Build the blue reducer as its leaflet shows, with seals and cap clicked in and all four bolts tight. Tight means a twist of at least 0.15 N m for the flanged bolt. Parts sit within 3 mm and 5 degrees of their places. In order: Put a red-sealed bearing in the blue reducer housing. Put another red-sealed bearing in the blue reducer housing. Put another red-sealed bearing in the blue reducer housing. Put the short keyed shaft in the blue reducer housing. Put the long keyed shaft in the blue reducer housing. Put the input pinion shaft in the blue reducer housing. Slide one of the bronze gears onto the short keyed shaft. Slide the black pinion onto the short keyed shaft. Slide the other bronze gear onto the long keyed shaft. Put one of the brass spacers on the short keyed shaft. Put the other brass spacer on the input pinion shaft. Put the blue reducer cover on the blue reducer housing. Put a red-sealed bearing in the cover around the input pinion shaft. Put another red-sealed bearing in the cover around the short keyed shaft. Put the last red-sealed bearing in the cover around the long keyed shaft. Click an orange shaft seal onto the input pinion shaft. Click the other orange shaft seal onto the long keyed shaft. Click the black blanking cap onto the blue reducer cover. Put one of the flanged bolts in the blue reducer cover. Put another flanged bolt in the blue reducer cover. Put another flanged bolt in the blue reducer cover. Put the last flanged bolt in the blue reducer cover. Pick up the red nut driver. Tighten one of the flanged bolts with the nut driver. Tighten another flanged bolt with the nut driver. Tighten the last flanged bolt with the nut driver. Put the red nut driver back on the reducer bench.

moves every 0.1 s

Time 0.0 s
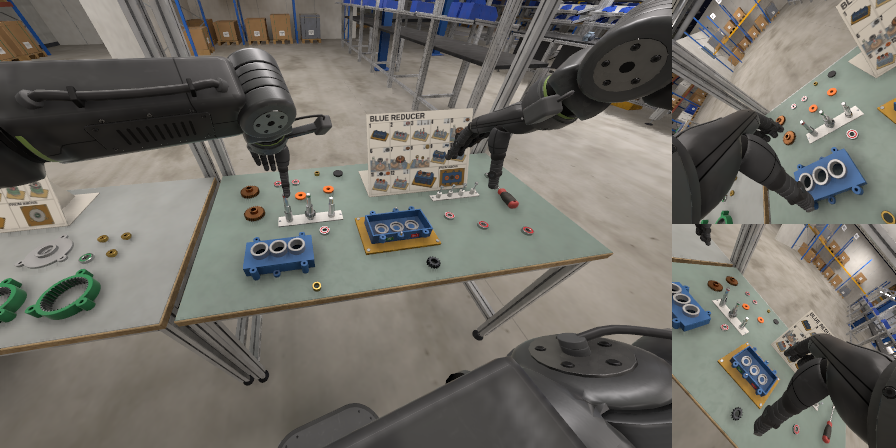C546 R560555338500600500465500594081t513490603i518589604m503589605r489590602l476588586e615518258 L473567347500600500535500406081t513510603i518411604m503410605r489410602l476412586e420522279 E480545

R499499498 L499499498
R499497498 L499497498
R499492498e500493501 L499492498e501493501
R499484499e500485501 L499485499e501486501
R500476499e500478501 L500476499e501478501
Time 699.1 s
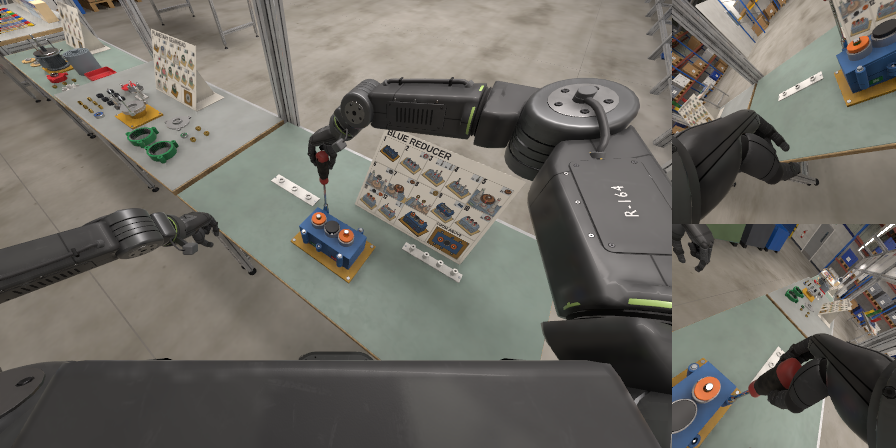C556 R493604367502600500420501560025t512520604i521559606m505555604r492534552l482533546e570542312 L420629325500600500483500401010t513476605i513444606m505463562r491466555l482467550e372558247 E500556

R500499498501564502500
R501499499501569501500i497484495m500490496r500500498l501501498
R501499500502572500500
R501499500502573500500e444494502
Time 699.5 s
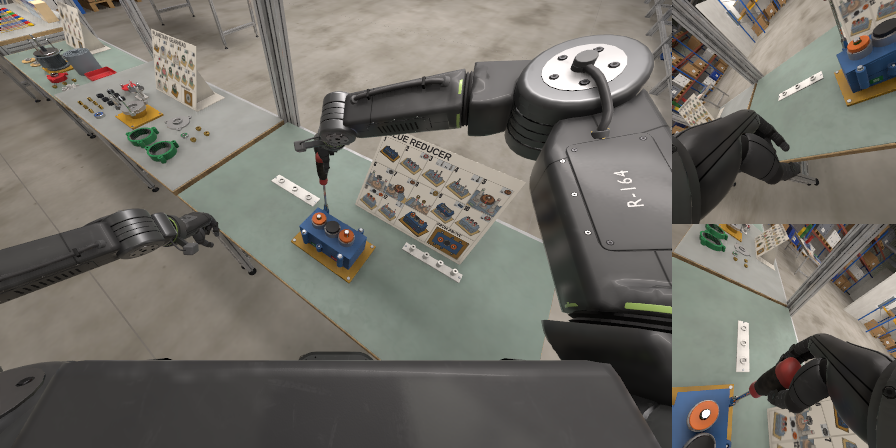C556 R493604367499600498482501598025t512520604i520559606m505555604r492534550l482534544e562535312 L420630325500600500483500401010t513476605i513444606m505463562r491466555l482467550e373559247 E500556

R500498499502556499500r500501498l500501499
R500498498502533499500
R501499498501514499500
Rt505525492i498485496m499491497r500501499l500500499
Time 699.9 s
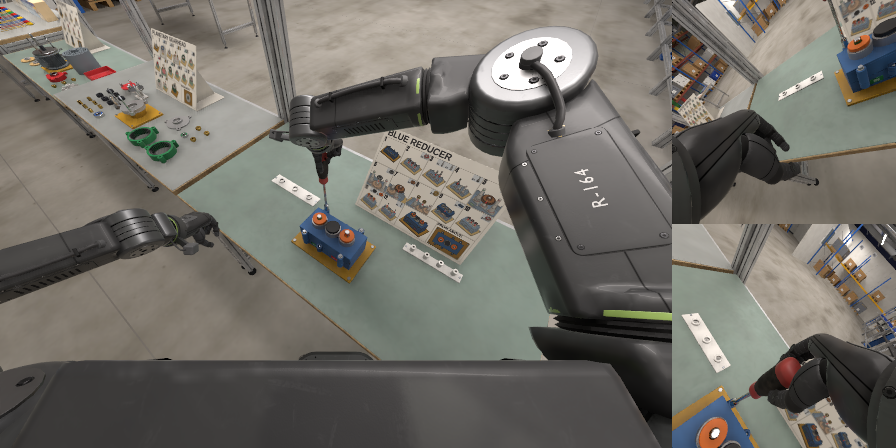C556 R493603367499600500530500595025t512520604i520559606m506556604r492535548l482535543e551534312 L421630325500600500483500401010t513476605i513444606m505463562r491466555l482467550e373559247 E500556

Rt504518495i498488497m499494498
hold
Rr499501499
R500499499
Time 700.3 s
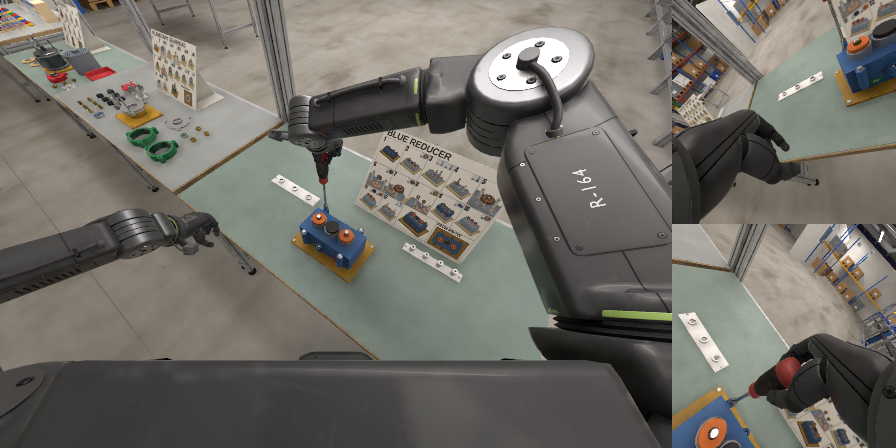C556 R493603367500600500532500595025t513519604i520559606m505555605r492536547l482535543e550534312 L421630325500600500483500401010t513476605i513444606m505463562r491466555l482467550e373559247 E500556

Rt502516496i499489497m500495498r500501500
R501499499500498500500t501507499i500495499m500498499r501500500
R502499499500497500500t500499500i500501500m500501500
R502499499500495500500e501499500
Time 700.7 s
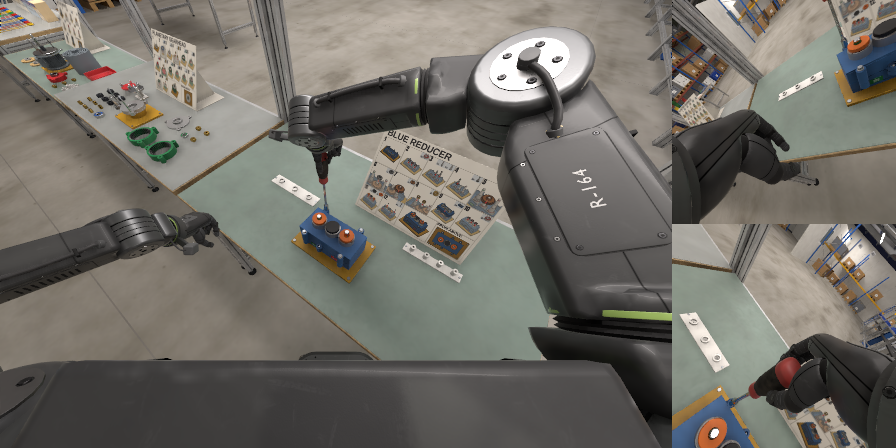C556 R493603367500600500530500595027t513518605i520560606m505556605r492536547l482535542e551534312 L421630325500600500483500401010t513476605i513444606m505463562r491466555l482467550e373559247 E500556

R502499499500493500500t500499500i499502500m500502500e504497499
R501500499500478500500t500498500i500502500m500502500
R501500498500459500500t500496500i500504500m500505500r500499501
R501500498500443500500m500505501r499499501l500499502e541503499
